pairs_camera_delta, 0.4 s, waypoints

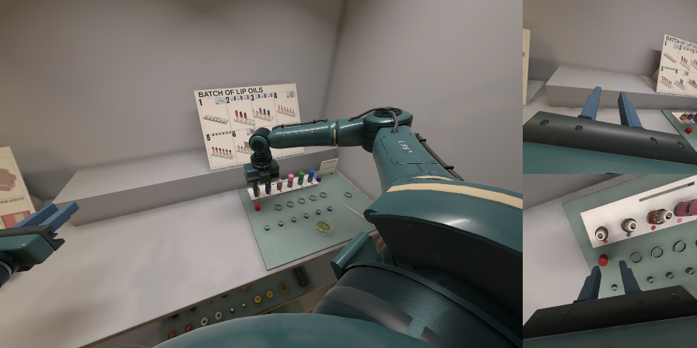R 1 65 641, 0 79 61, 96 -18 23, 34. L -435 77 377, -13 -49 86, 99 -8 10, 32. Base. Head -37 38. Camera 536, 0 -79 -61

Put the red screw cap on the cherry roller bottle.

R: position x=-16 y=+35 z=+12 rotation rx=-0.5 ry=-24.2 rz=-18.6 | L: position x=+0 y=+0 z=+0 | base forward=+0 left=+0 turn_left=+0.0 | head pan=+0.1 tilt=+0.0
